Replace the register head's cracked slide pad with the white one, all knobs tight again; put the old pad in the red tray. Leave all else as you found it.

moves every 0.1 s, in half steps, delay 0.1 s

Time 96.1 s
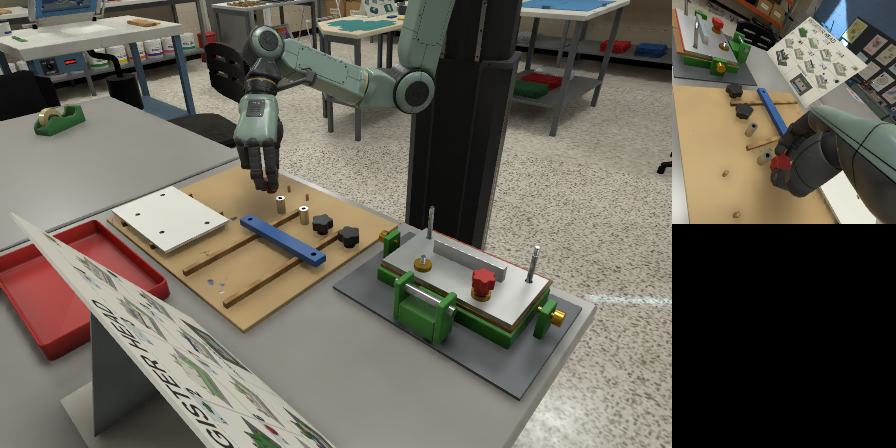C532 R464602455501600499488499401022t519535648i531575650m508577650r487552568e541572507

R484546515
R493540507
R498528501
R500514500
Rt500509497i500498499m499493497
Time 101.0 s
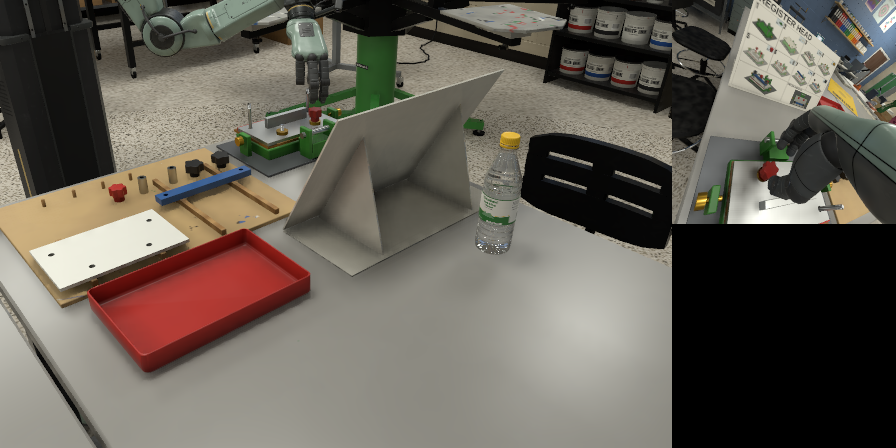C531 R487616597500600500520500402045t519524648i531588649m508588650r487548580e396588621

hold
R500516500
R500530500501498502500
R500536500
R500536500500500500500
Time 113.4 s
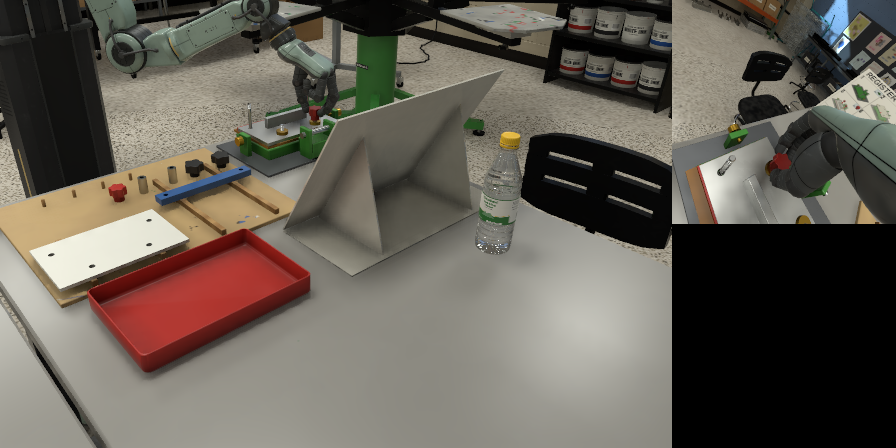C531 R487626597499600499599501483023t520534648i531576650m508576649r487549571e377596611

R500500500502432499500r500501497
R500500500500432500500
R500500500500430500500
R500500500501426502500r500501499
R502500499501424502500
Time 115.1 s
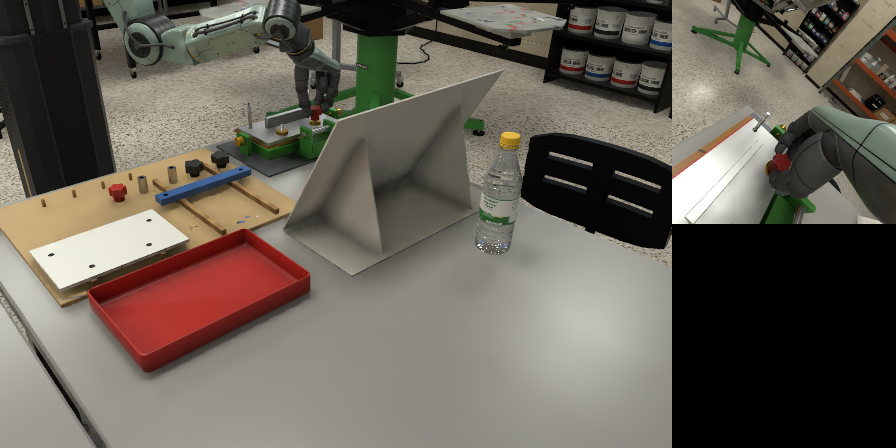C531 R487626597500600500562500579026t520532649i531578650m508577650r487551567e394588600

R500500500500538500500t500493500i500508500m500510500r500498504
R500500500500566500500t499492500i500509500m500511500r500497507
R498500501500576500500t499496500m500507500r500498509
R498500501500574500500r500499507
R498500501499572498500r500500505
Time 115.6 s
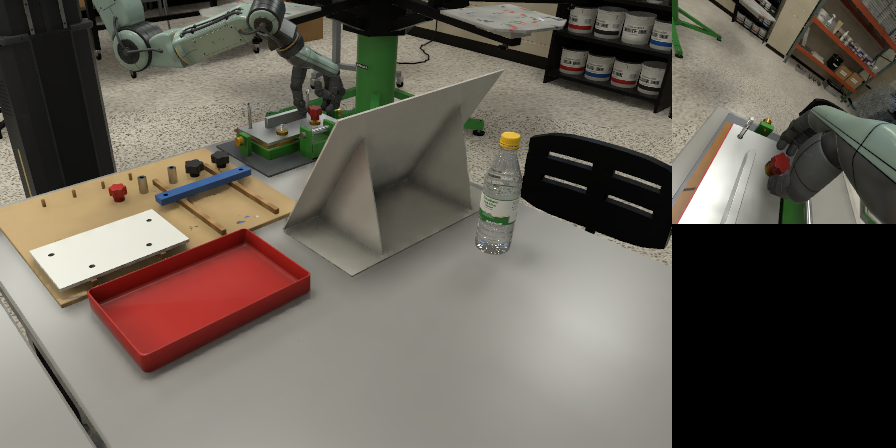C531 R487626597499600500591501540045t520524649i531587650m508588650r487548575e385593604

R500500500499570498500r500500503
R500500500499568498500
R500500500500568500500i499501500
R500500503498568501500
R500500503497566500500
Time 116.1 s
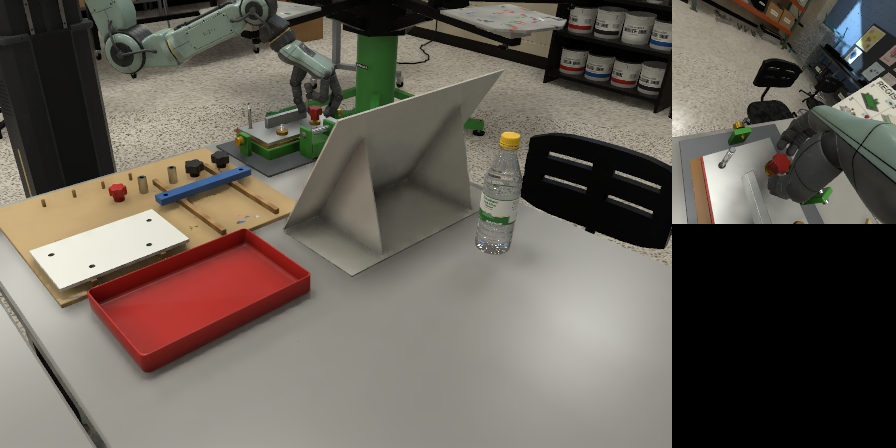C531 R487626597499600501597501475045t519524649i531588650m508588650r487548579e377596612

R501500502497566500500
R500500500498568501500
R500500500500570500500
R500500500500572500500
R501500502498576501500
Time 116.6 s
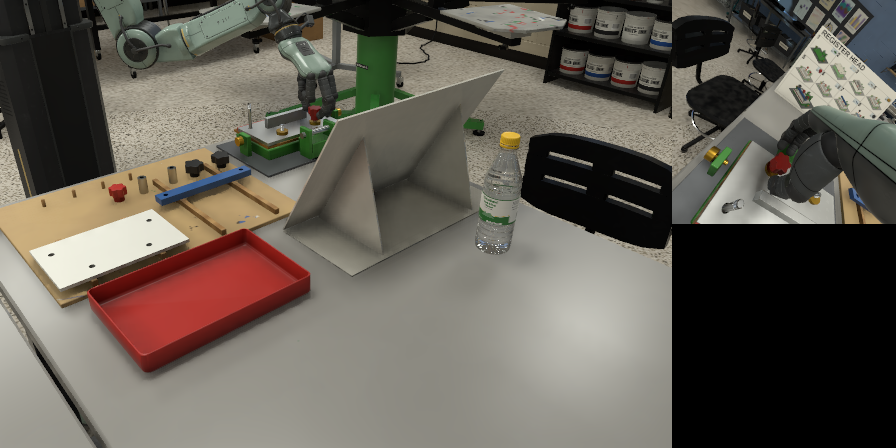C531 R487626597500600501562500421045t519524649i530588650m508588650r487548579e381595617

R501498502498578501500
R501498502500552503500
R500500500500520503500
hold
hold
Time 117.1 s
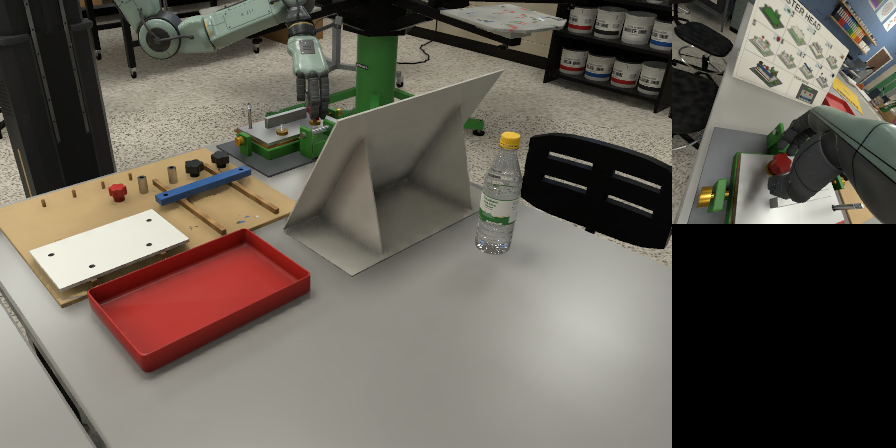C531 R487626597500600500521500402045t519524649i530588650m508588650r487548579e393590621

Rt500501500i500499500m500499500
Rt500505500i500496500m500496500
Rt500508500i500492500m500493500
Rt500510500i500490500m500490500
Rt500510500i500490500m500490500
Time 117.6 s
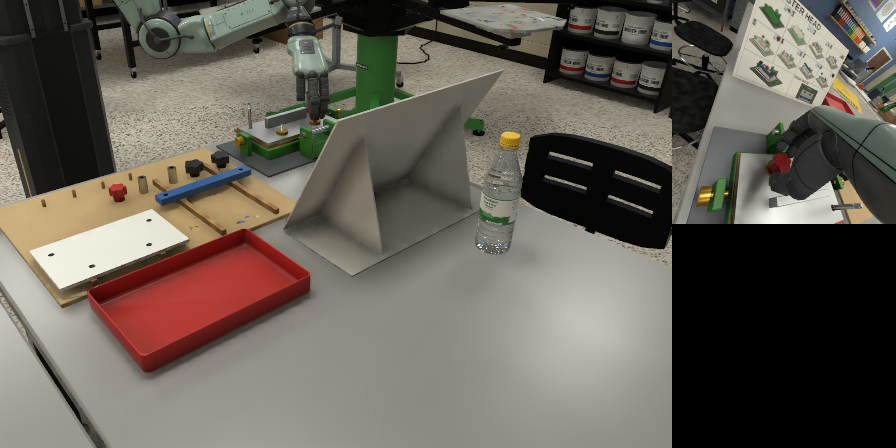C531 R487626597500600500521500402033t520530649i530582650m508583650r487548579e393590621

R500498500500494500500t500502500i500499500m500499500
R500500500500464500500t500506498i500499499m500499499r500500498
R500500500500434500500t501512496i499496498m500497497r500500496
R499500498500424500500t501513496i499495498m500494497
R498498497500424497500t499513497i499494499m500493498r500500496
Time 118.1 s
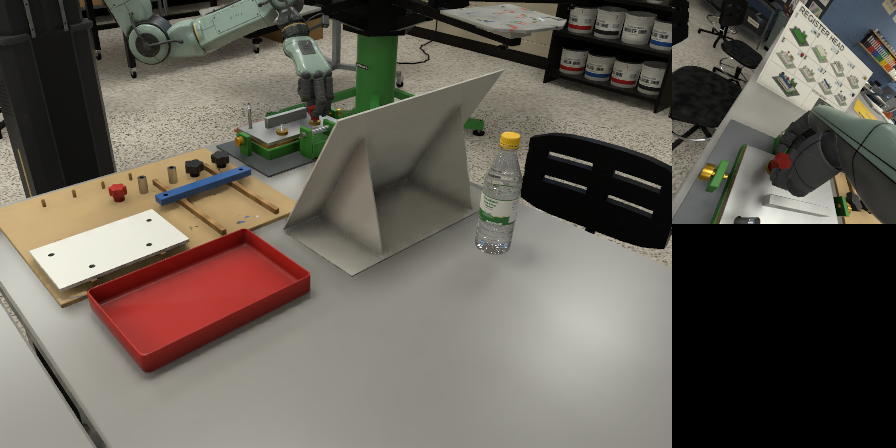C531 R487626598499600500552501415023t521536648i530577649m508579649r487548576e387592619

R499498496500428497500i500494499r500500497
R500498497500432497500r500500497
R500498497502432499500t498513496r500501497
R500498497502432499500i499496499r500501497
R500500497502432499500
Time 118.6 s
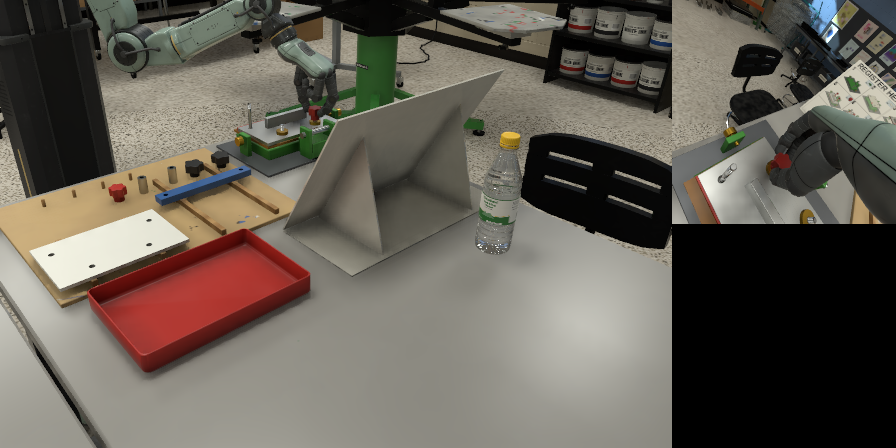C531 R487626597499600500596501472022t521536648i531576649m508578649r487549571e377596613

R500500497502432499500r500501497
R500498497500432500500
R502500499500432500500
R502500499502430499500r500502499
R502500496502428499500
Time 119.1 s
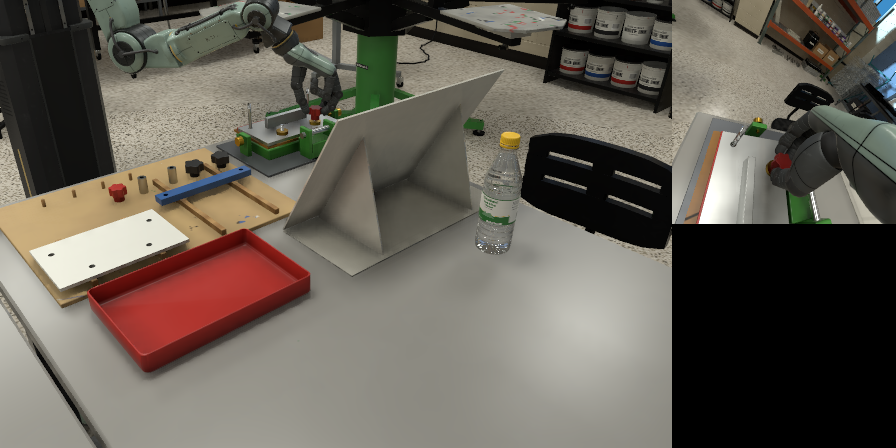C531 R487626597500600499595501530022t520536648i530576649m508578650r487550568e380595608

R502500496503424500500
R503500498501422502500
R504496499501448502500
R503492500501480502500
R501490502
